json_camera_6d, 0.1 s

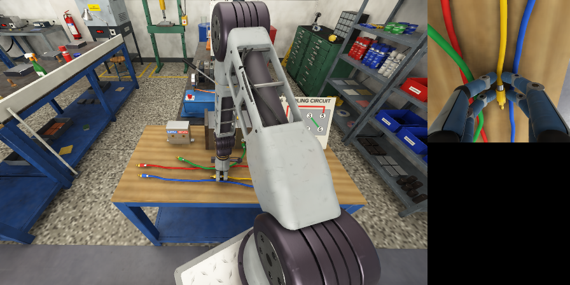R 40 166 835, 0 71 70, -4 70 -71, 6, tips 19 -10 147, 18 12 147, -18 21 146, -18 -13 147. Base. Head -25 45. Camera 1547, 0 -71 -71
{"arm": {"position": [0.040, 0.166, 0.835], "rotation": [0.999, 0.031, -0.032, -0.045, 0.703, -0.710], "gripper": 0.006, "thumb": [0.019, -0.010, 0.147], "index": [0.018, 0.012, 0.147], "middle": [-0.018, 0.021, 0.146], "ring": [-0.018, -0.013, 0.147]}, "base": [0.000, 0.000, 0.000], "head": [-0.437, 0.785]}

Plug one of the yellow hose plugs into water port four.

{"arm": {"position": [0.041, 0.168, 0.838], "rotation": [0.999, 0.030, -0.032, -0.044, 0.707, -0.706], "gripper": 0.000, "thumb": [0.019, -0.003, 0.147], "index": [0.018, 0.005, 0.147], "middle": [-0.018, 0.022, 0.147], "ring": [-0.018, -0.013, 0.147]}, "base": [0.000, 0.000, 0.000], "head": [-0.439, 0.785]}
